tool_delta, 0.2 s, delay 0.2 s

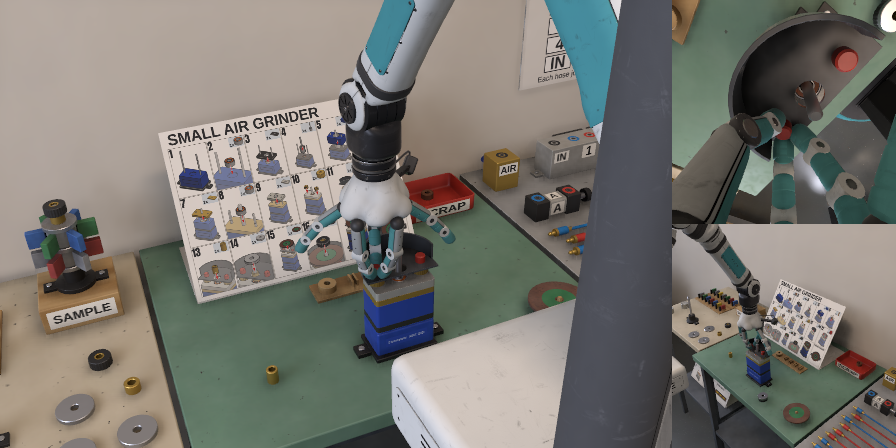R 28 612 872, 0 100 -1, 3 -1 -100, 10, tips 0 -12 150, 111 -36 130, 8 10 150, -9 11 150, -109 -36 131. Base. Camera 775, -3 53 85, 100 5 0

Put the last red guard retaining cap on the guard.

R500500497500500500490t500511495i500500500m494491495r506492495l498499498 B500500500
